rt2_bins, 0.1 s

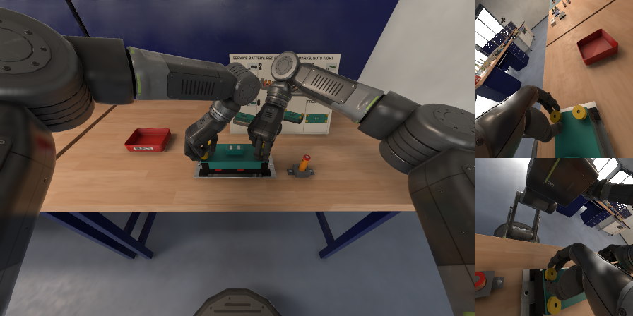R 511 -84 85, 1 0 -100, -85 53 -1, 22, tips 14 28 124, 25 65 126, 6 64 126, -10 43 56, -22 42 51. L 509 101 84, 0 1 -100, 33 -94 -1, 22, tips 15 -28 124, 24 -64 126, 6 -65 126, -10 -43 56, -22 -42 51. Base. Head 0 36. Camera 166 1 413, 70 0 -71, 0 -100 0

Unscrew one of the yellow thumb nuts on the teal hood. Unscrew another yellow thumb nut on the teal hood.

0 128 127 128 128 128 87 183 128 126 128 128 131 128 128 131 128 128 127 129 128 128 128 128 128 128 128 128 87 182 128 130 128 128 124 128 128 126 128 128 129 129 128 128 128 128 128 128 128 128
